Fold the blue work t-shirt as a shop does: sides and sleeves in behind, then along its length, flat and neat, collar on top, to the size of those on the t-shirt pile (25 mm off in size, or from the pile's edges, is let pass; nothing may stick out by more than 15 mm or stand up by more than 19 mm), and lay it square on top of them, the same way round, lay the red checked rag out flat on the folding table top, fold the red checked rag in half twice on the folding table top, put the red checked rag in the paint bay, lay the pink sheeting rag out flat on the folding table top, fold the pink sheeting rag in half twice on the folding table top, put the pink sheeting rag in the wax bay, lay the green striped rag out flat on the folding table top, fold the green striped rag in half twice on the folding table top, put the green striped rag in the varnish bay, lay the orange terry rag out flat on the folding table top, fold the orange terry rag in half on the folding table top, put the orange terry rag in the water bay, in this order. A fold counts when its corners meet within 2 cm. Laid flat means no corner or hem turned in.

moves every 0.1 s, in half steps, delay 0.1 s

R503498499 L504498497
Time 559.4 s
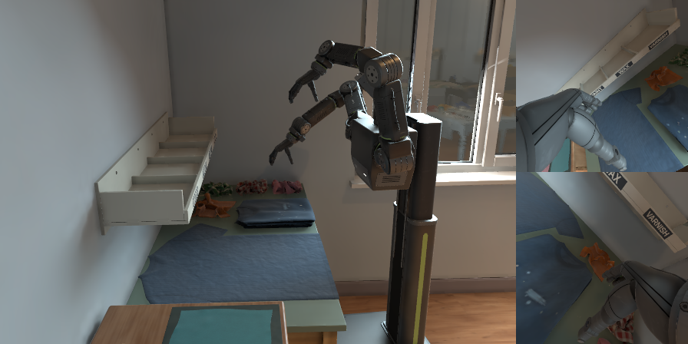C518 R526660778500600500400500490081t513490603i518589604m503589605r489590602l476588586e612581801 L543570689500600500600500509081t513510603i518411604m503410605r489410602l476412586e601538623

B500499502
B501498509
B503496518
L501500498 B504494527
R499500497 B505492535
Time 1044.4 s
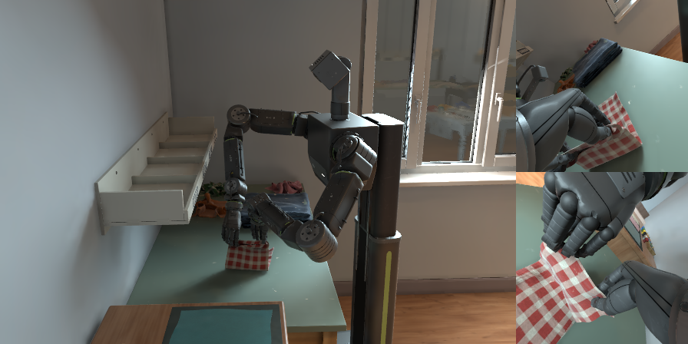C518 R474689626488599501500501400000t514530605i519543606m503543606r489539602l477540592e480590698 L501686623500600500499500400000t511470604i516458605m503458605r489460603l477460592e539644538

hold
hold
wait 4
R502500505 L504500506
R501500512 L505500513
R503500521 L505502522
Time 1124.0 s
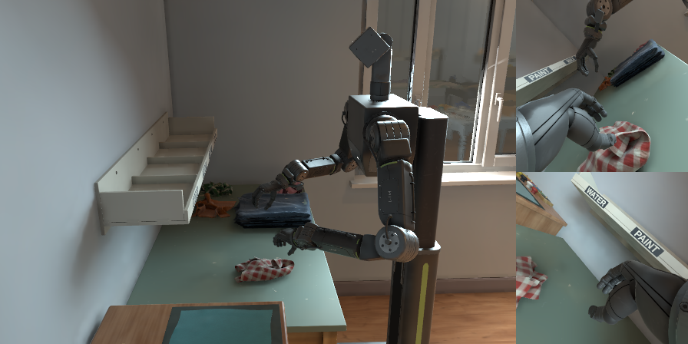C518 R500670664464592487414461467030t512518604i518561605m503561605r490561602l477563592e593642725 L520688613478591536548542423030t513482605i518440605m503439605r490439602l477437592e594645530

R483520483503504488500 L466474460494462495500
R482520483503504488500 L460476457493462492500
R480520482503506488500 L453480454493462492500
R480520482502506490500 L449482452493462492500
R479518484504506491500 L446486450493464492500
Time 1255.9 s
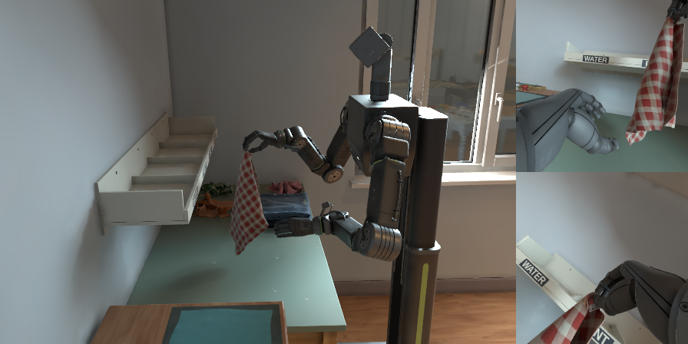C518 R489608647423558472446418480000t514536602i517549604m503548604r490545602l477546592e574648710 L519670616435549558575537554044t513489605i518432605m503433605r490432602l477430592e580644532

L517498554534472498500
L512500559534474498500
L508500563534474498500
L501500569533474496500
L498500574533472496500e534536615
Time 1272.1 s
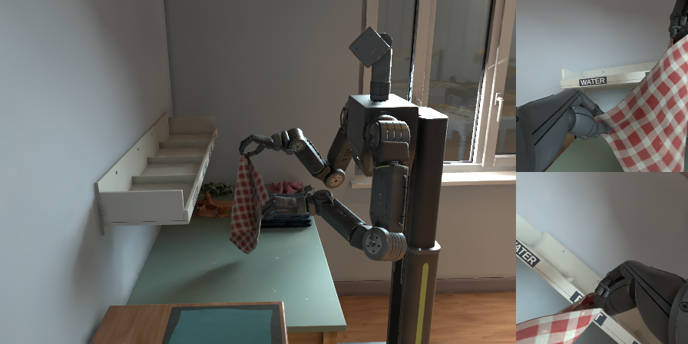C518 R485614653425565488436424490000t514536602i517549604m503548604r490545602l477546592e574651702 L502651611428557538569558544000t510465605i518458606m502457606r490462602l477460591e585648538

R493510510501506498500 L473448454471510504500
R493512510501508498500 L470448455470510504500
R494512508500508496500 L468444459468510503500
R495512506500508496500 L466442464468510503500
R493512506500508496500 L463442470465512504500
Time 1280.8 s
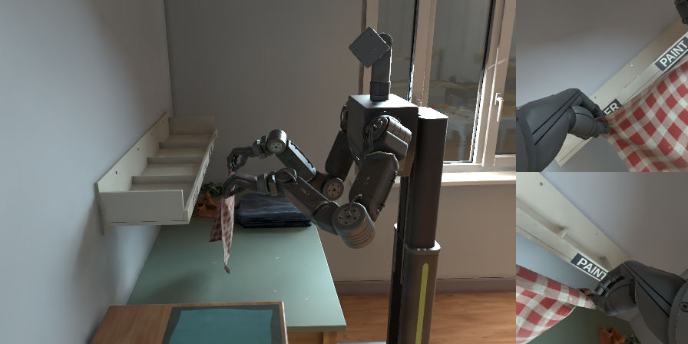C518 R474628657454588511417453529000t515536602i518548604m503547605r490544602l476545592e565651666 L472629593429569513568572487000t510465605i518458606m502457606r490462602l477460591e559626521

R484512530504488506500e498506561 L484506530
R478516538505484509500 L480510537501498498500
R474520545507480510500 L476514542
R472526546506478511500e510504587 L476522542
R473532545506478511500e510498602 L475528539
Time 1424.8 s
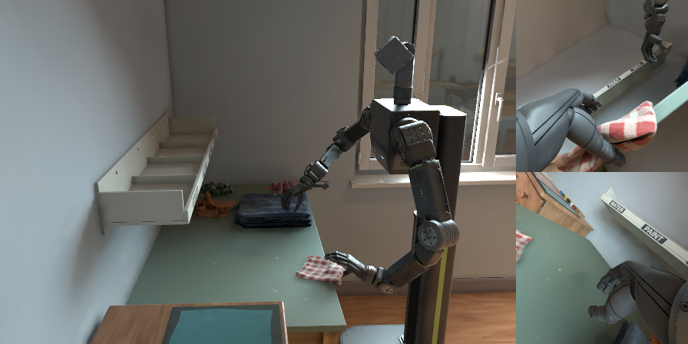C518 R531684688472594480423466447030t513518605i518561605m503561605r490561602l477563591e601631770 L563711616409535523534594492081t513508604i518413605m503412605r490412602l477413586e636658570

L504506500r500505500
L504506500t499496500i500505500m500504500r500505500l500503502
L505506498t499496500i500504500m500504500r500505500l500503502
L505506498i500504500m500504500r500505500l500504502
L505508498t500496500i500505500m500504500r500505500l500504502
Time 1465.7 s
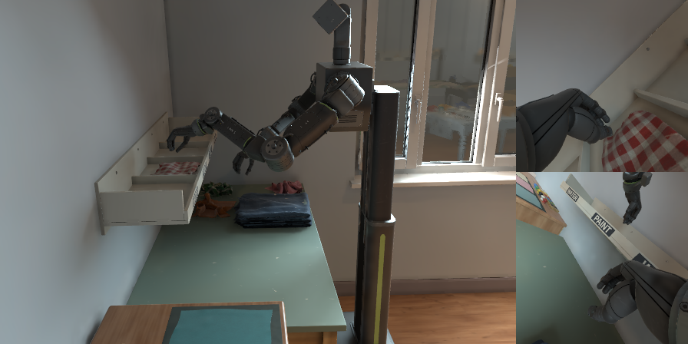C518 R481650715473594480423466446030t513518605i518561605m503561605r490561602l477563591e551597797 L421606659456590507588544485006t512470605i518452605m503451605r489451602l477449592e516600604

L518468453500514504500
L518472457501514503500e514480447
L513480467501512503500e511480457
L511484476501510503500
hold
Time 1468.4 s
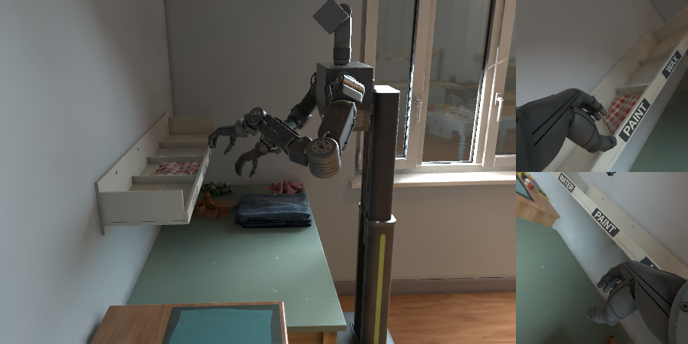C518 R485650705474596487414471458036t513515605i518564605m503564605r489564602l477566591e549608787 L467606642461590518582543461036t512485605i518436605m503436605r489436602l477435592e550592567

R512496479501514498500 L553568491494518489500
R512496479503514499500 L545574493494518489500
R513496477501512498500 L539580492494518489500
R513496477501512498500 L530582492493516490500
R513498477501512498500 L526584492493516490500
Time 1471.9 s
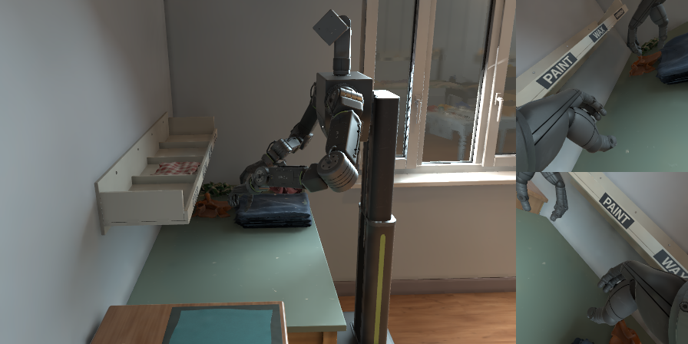C518 R489662694475597493407475475036t513515605i518564605m503564605r489564602l477566591e549630774 L480661640480597516574526437036t512485605i518436605m503436605r489436602l477435592e556605566

R502552501e500554500 L504552502e500554500
R502550501e498552499 L502550501e500554500
R502548501e498552499 L502548501e498552499
R502536501e495548502 L502536501e497544496
Le497528496
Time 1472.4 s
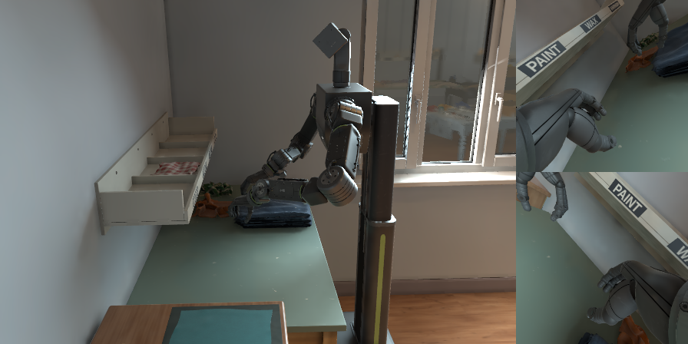C518 R489673694475597493407474475036t513515605i518564605m503564605r489564602l477566591e549641774 L480672640480597516574526437036t512485605i518436605m503436605r489436602l477435592e556616565

hold
hold
hold
hold
B500498497
B500494489
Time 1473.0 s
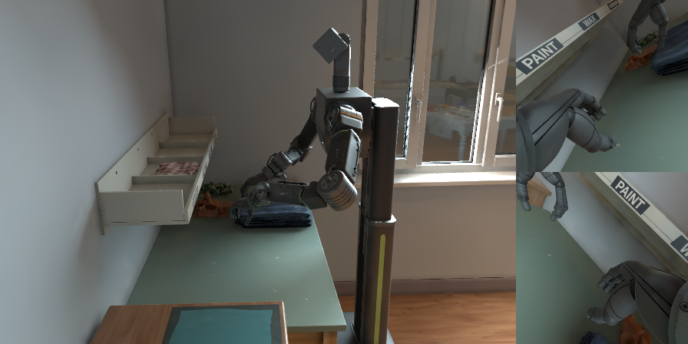C518 R490673695475597494406475476036t513515605i518564605m503564605r489564602l477566591e548643775 L480672641480597517573526437036t512485605i518436605m503436605r489436602l477435592e556618565

B500489478
B500483467
B499478457
B499473447
R503500504 B499469438
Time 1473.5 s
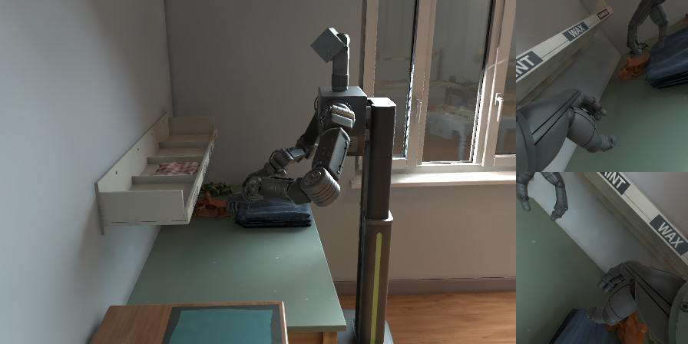C518 R493673721475597497404475490036t513515605i518564605m503564605r489564602l477566591e561643789 L476672669483597519563526427036t512485605i518436605m503436605r489436602l477435592e541618581

B498465432
B498462427
B498460422
B497459419
B497458419
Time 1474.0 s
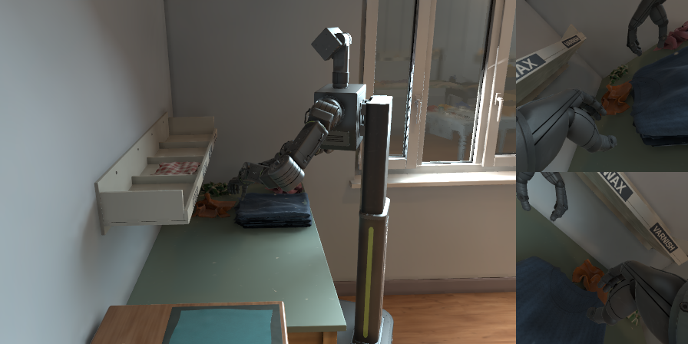C518 R510674768475597504405475517036t513515605i518564605m503564605r489564602l477566591e594643813 L479672722489597523540525412036t512485605i518436605m503436605r489436602l477435592e517618618

B497459420
B498460422
B498463426
B498465432
B498469439
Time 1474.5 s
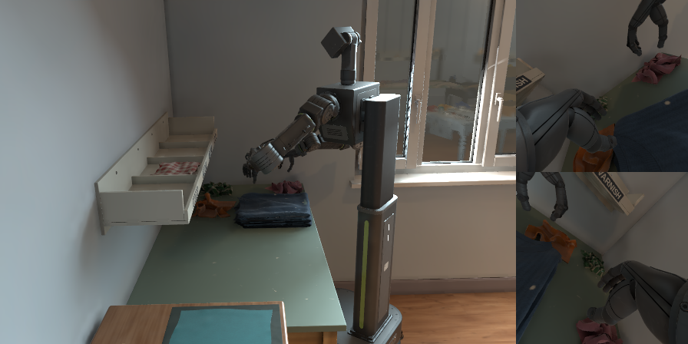C518 R536674803477597510412475540036t513515605i518564605m503564605r489564602l477566591e632643827 L495672767495597525517525405036t512485605i518436605m503436605r489436602l477435592e505618661

B499473447
B499478456
B500483467
B500489478
B500494489
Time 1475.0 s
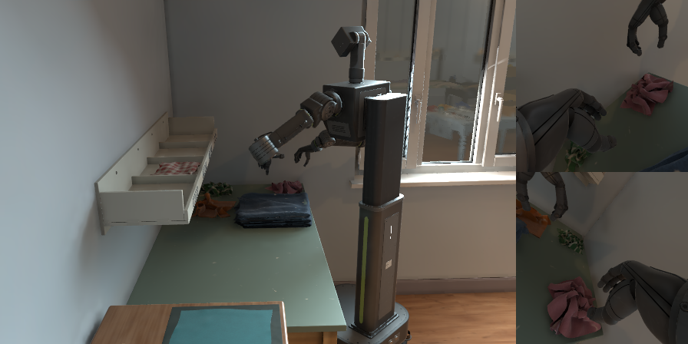C518 R556673822478597514419474553036t513515605i518564605m503564605r489564602l477566591e654643831 L509672792499597525502525403036t512485605i518436605m503436605r489436602l477435592e503618685

hold
hold
hold
hold
hold
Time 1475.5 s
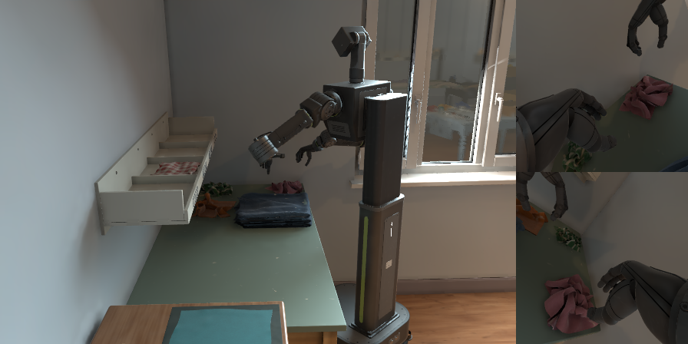C518 R556673821479597514419474553036t513515605i518564605m503564605r489564602l477566591e655643831 L509672792499597526502526403036t512485605i518436605m503436605r489436602l477435592e503618686

R504504500 L505504503
R504508495 L506508505500502500500
R508516493 L507518510500504500500
R509524491501500503500 L507524512497506501500
R511534490 L509532518497508501500
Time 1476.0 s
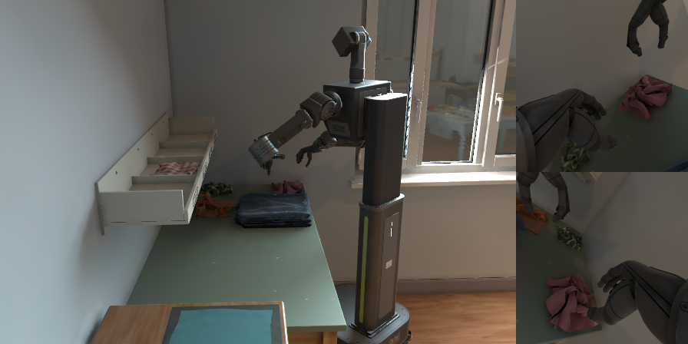C518 R556676821478597514419474553036t513515605i518564605m503564605r489564602l477566591e656644830 L510675793500597525500525403036t512485605i518436605m503436605r489436602l477435592e504619687

R512540488 L512536521497510501500
R513544486501500503500 L514542522497510501500
R514546484503500504500 L514542522497510501500
R514546484 L513544524497510501500
R514548484 L514544526497510501500
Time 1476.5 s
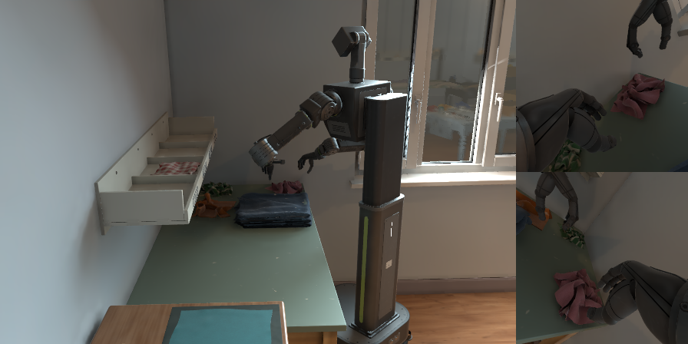C518 R559686818476596515420472553036t513515605i518564605m503564605r489564602l477566591e659646825 L512684798501597523493523403036t512485605i518436605m503436605r489436602l477435592e504624694

R513546486501500503500e509506485 L514544526497510501500
R513546486e507506486 L514542526497510501500
R512542488501500503500e507506486 L513538524497510501500
R512536488501500503500e507506486 L512532521497508501500
R509528491e503506488 L508524515497506501500
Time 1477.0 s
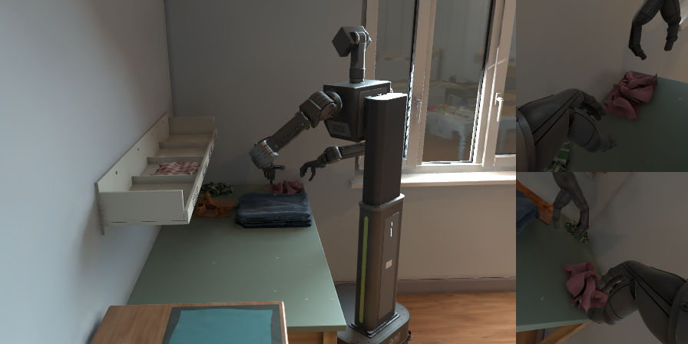C518 R561695815475595516420470553036t513515605i518564605m503564605r489564602l477566591e661647822 L515693804502598521486521403036t512485605i518436605m503436605r489436602l477435592e504627702

R505520494e502504492 L507518510
Re500502496
L504504502500502500500
R503502499
R503500499
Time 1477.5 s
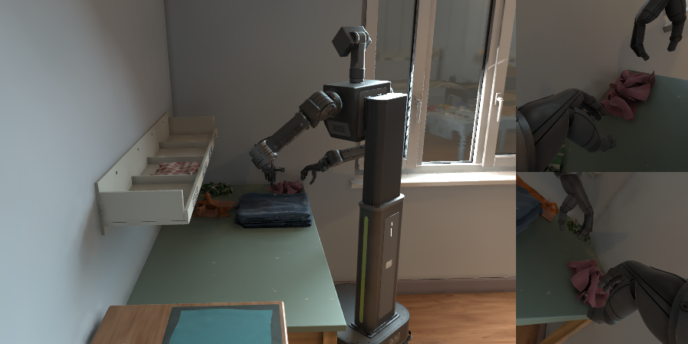C518 R561697815475595516420470553036t513515605i518564605m503564605r489564602l477566591e661648821 L515695804503598520485520403036t512485605i518436605m503436605r489436602l477435592e504628705

hold
hold
R503500499503502504500t500501500i500499500m500499500r500499500l500499500
R501500498506504505500
R500502496510506511500
R498504495513510515500
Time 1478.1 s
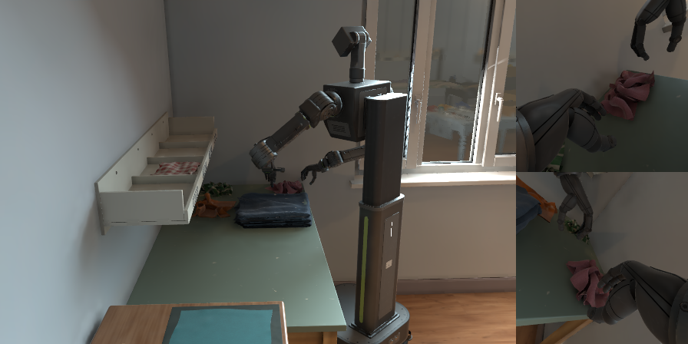C518 R561697815472594520423465553034t513516605i518563605m503563605r490563602l477565591e661648819 L515695804503598520485520403036t512485605i518436605m503436605r489436602l477435592e504628705

R499508493516512518500
R499512493518514522500
R497514492522516524500
R495512491523516526500
R496512489523516526500e480518462
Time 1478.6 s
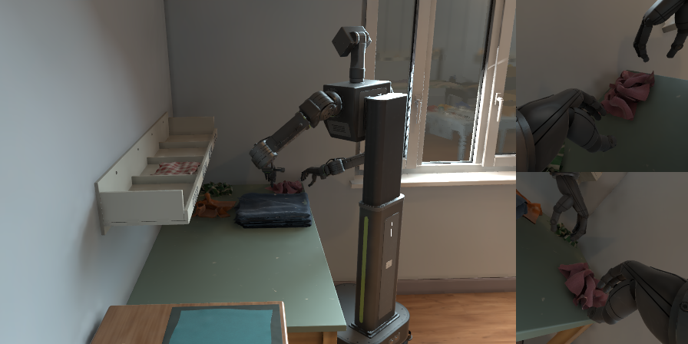C518 R560699814462586534434449555034t513516605i518563605m503563605r490563602l477565591e661652810 L515695804503598520485520403036t512485605i518436605m503436605r489436602l477435592e504628705

R496512489521514525500
R496510489520514523500
R495508491518512519500
R497506492515510516500
R498504495510506511500
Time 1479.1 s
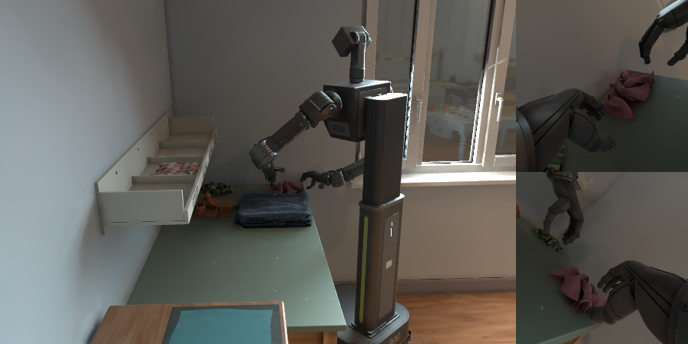C518 R558701813453573549449432552034t513516605i518563605m503563605r490563602l477565591e656655804 L515695804503598520485520403036t512485605i518436605m503436605r489436602l477435592e504628705

R499502497506504507500
hold
hold
hold
R502502501t500503500i500497500m500497500r500498500l500496500
R500504504i500499500m500499500r500496500
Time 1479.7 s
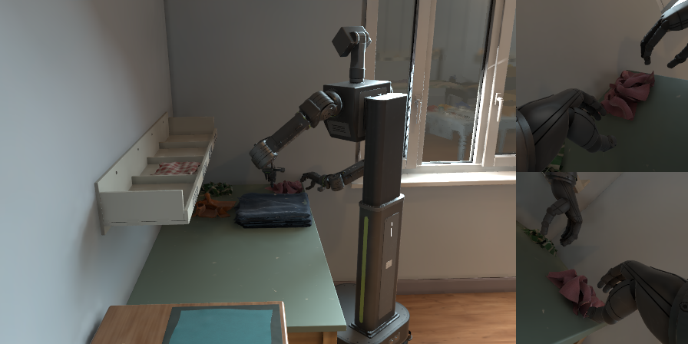C518 R558701813452571552452429551032t513517605i518561605m503561605r490562602l477563591e655656803 L515695804503598520485520403036t512485605i518436605m503436605r489436602l477435592e504628705

R498508508t500508499i500497500m500498500
R498510510t500501500i500499500
R494514513t500505499i500497500m500498500
R491518514t500499500i500499500m500498500
R491520515t500503500i500498500m500499500
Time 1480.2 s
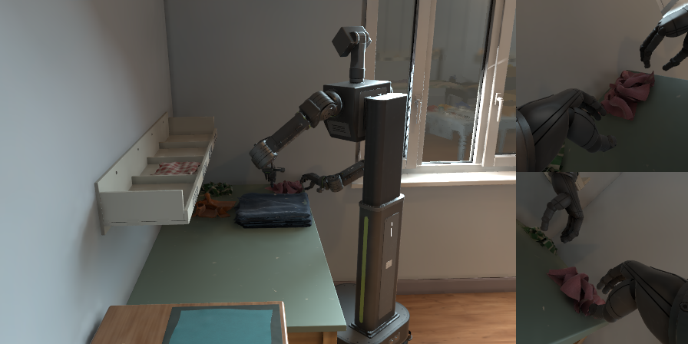C518 R556704815452571552452429551025t513522604i518559605m503559605r490559602l477561591e653656803 L515695804503598520485520403036t512485605i518436605m503436605r489436602l477435592e504628705

R490520517t500498500i500499500m500499500
R492518516i500499500
R494514513t500498500i500501500
R496512509498500499500i500501500
R497508505
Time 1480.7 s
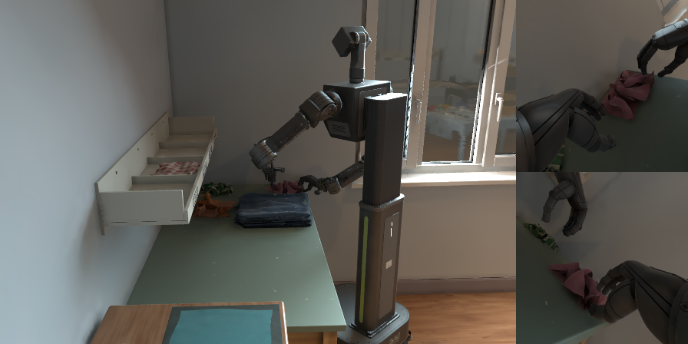C518 R555708818452571552452429551026t513520604i518559605m503559605r490559602l477561591e650656804 L515695804503598520485520403036t512485605i518436605m503436605r489436602l477435592e504628705

hold
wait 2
Rt500501500i500498500m500497500r500498500l500497500
Rt500504500i500495500m500495500r500495500l500495500
Rm500495500l500495500
Ri500495500m500495500r500495500l500495500
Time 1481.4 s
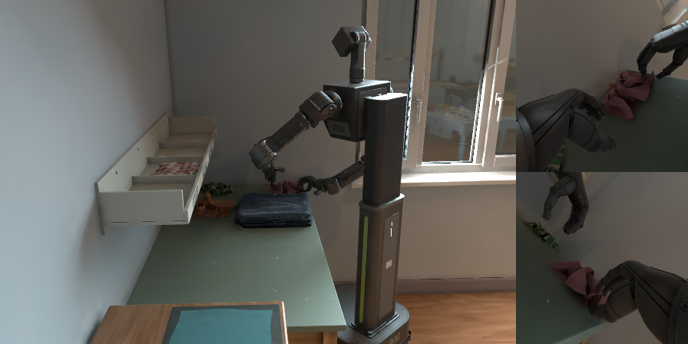C518 R554708818452571551451430552018t513524604i518554605m503554605r490555602l477556592e649656804 L515695804503598520485520403036t512485605i518436605m503436605r489436602l477435592e504628705

Rt500503500i500495500m500495500r500495500l500495500
Rt500503500i500495500m500495500r500495500l500495500
Rt500503500i500495500m500495500r500495500l500495500
Rt500503500i500495500m500495500r500495500l500495500
Rt500504500i500495500m500495500r500495500l501495500
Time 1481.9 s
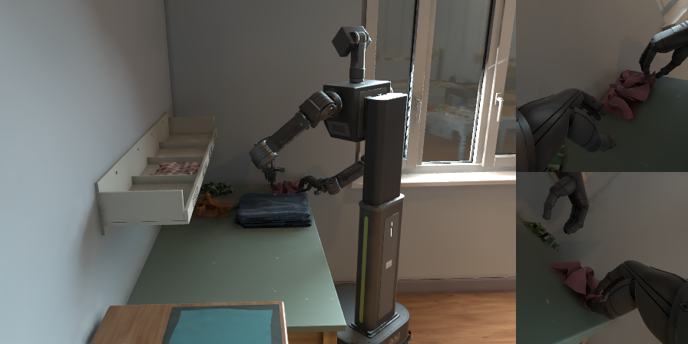C518 R554708818452571552451430552007t513527604i518547606m503546605r490547602l476549592e649656804 L515695804503598520485520403036t512485605i518436605m503436605r489436602l477435592e504628705

Ri500494500m500495500r500495500l501495500
Rt500504501i500494500m500495500r500495500l500495500
Rt499504501i500494499m500494500r500495500l500495500
Rt499505500i500494498r500495500l500495500
Rt500508499r500496500
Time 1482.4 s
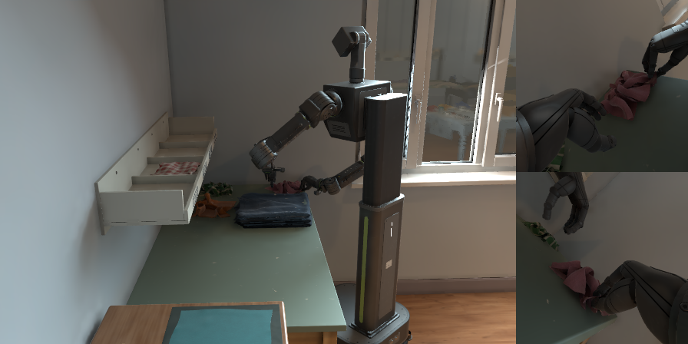C518 R554708818452571552451430552000t512530606i518541605m503540606r489540602l477541592e649656804 L515695804503598520485520403036t512485605i518436605m503436605r489436602l477435592e504628705

Rt500509499
Rt501509497m500497498
Rt501514495i499493497m501495497
Rt502519493i498490496m501493496
Rt502519493
